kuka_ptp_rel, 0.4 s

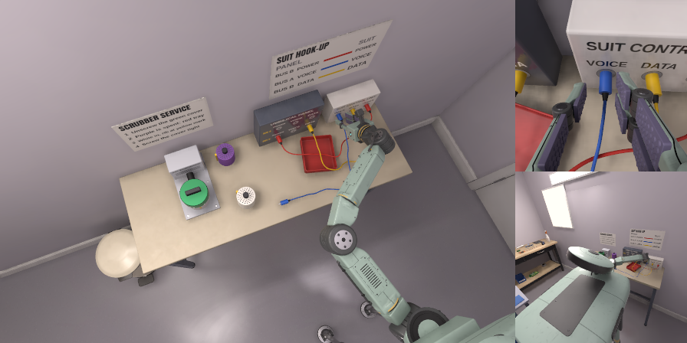R joints -21 103 89 80 118 68 -63, 957 -210 93, 73 -5 -69, -6 -100 0, 34. Torso joints 586. Base. Camera 579 373 1268, 28 -14 -95, -45 -89 0

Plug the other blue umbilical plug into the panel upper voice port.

PTP_REL {A1 -5.07, A2 3.57, A3 -0.64, A4 8.70, A5 0.15, A6 13.65, A7 -18.20}
GRIP(36.7)
